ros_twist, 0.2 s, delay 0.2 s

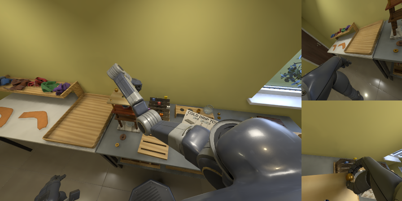R 652 -175 385, 0 0 -100, 36 -93 0, 22, tips 14 28 124, 24 65 125, 6 64 125, -10 43 56, -22 42 51. L 298 297 253, 12 3 -99, -95 -28 -13, 96, tips 15 12 123, 21 -106 124, 4 -106 125, -13 -107 122, -28 -104 102. Base. Head -26 46. Camera 107 -35 860, 63 -30 -72, -44 -90 0

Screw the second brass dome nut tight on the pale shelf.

right_twist: {linear: {x: 0.000, y: 0.000, z: 0.000}, angular: {x: 0.00, y: 0.00, z: 1.85}}
right_gripper: {position: 0.031}
right_thumb: {thumb_x: 0.005, thumb_y: -0.001, thumb_z: 0.000}
right_index: {index_x: 0.000, index_y: 0.000, index_z: 0.000}
right_middle: {middle_x: 0.000, middle_y: 0.000, middle_z: 0.000}
right_ring: {ring_x: 0.000, ring_y: 0.003, ring_z: 0.017}
right_little: {little_x: 0.004, little_y: -0.018, little_z: 0.011}
left_twist: {linear: {x: -0.002, y: -0.001, z: 0.001}, angular: {x: 0.00, y: 0.00, z: 0.00}}
left_gripper: {position: 0.096}
left_thumb: {thumb_x: 0.000, thumb_y: 0.000, thumb_z: 0.000}
left_index: {index_x: 0.000, index_y: 0.000, index_z: 0.000}
left_middle: {middle_x: 0.000, middle_y: 0.000, middle_z: 0.000}
left_ring: {ring_x: 0.000, ring_y: 0.000, ring_z: 0.000}
left_little: {little_x: 0.000, little_y: 0.000, little_z: 0.000}
cmd_vel: {linear: {x: 0.000, y: 0.000}, angular: {z: 0.00}}
head: {pan: 0.00, tilt: 0.00}
